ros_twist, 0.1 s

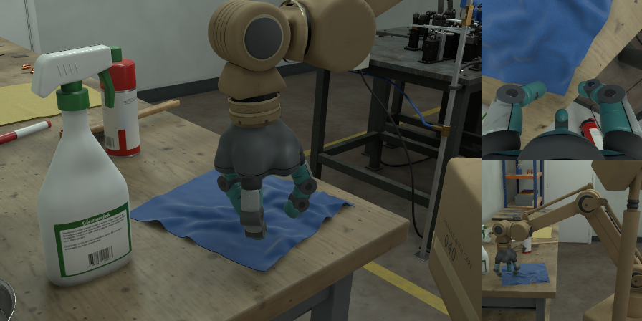R 543 304 968, -11 -2 -99, -77 63 8, 53, tips 0 -36 119, 32 18 119, -32 18 119. Camera 529 867 1273, 7 -92 -39, -100 -9 2

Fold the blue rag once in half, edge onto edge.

twist: {linear: {x: -0.001, y: 0.043, z: -0.018}, angular: {x: 0.10, y: -0.13, z: 0.60}}
gripper: {position: 0.052}
thumb: {thumb_x: 0.000, thumb_y: 0.036, thumb_z: -0.010}
index: {index_x: -0.029, index_y: -0.022, index_z: 0.001}
middle: {middle_x: 0.029, middle_y: -0.023, middle_z: 0.001}
